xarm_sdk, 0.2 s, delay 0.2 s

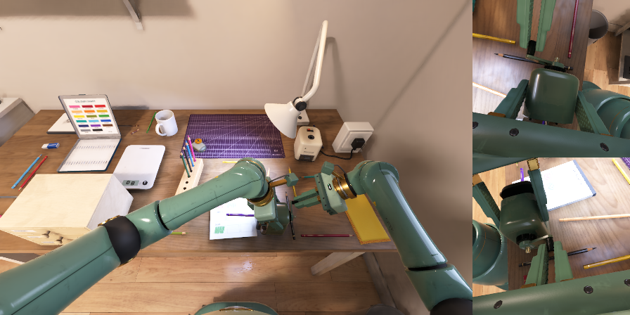R 414 -193 87, 2 71 -70, 100 -4 0, 10. L 377 -121 84, -3 -47 -88, -100 4 1, 66. Base. Head 0 50. Camera 141 -1 626, 64 0 -77, 0 -100 0
right.set_servo_cartesian([413.9, -193.0, 86.9, -179.7, -45.5, 87.6])
right.set_gripper_position(81)
left.set_servo_cartesian([377.0, -121.2, 84.1, 179.6, -27.9, -92.4])
left.set_gripper_position(513)
base.move(0.0, 0.0, 0.0)
head.move(0.1, 50.0)

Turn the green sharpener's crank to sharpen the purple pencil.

right.set_servo_cartesian([388.2, -192.0, 35.7, -179.9, -45.1, 87.4])
right.set_gripper_position(59)
left.set_servo_cartesian([377.3, -120.6, 84.0, 180.0, -27.9, -92.4])
left.set_gripper_position(467)
